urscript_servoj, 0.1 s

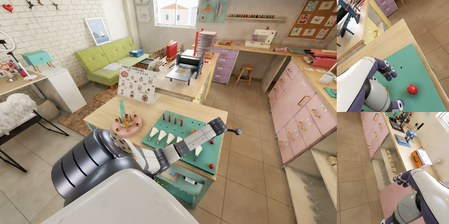R joints 102 40 -82 118 -112 102 -90, 515 -137 423, 0 0 -100, 96 -29 0, 96, tips 15 -12 123, 21 106 124, 4 106 125, -13 107 122, -28 104 102. L joints 23 12 -15 90 -10 -84 47, 612 259 93, 0 0 -100, -82 -57 0, 48, tips 15 -15 124, 24 -78 125, 6 -78 125, -10 -40 66, -22 -39 60. Torso joints 820. Head 51 42. Camera 103 64 719, 47 58 -67, 77 -63 0
servoj([1.7797, 0.6938, -1.4293, 2.0620, -1.9554, 1.7791, -1.5662]) # right
rq_move(0) # right
set_thumb([0.015, -0.012, 0.123]) # right
set_index([0.021, 0.106, 0.124]) # right
set_middle([0.004, 0.106, 0.125]) # right
set_ring([-0.013, 0.107, 0.122]) # right
set_little([-0.028, 0.104, 0.102]) # right
servoj([0.4004, 0.2044, -0.2583, 1.5711, -0.1778, -1.4646, 0.8151]) # left
rq_move(127) # left
set_thumb([0.015, -0.015, 0.124]) # left
set_index([0.024, -0.078, 0.125]) # left
set_middle([0.006, -0.078, 0.125]) # left
set_ring([-0.010, -0.040, 0.066]) # left
set_little([-0.022, -0.039, 0.060]) # left
set_torso([0.820])
set_head([0.8861, 0.7334])

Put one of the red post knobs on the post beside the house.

servoj([1.7799, 0.6927, -1.4290, 2.0623, -1.9550, 1.7794, -1.5648]) # right
servoj([0.4341, 0.2057, -0.3443, 1.4954, -0.1873, -1.4513, 0.9304]) # left
set_index([0.024, -0.077, 0.125]) # left
set_middle([0.006, -0.079, 0.125]) # left
set_little([-0.021, -0.039, 0.059]) # left
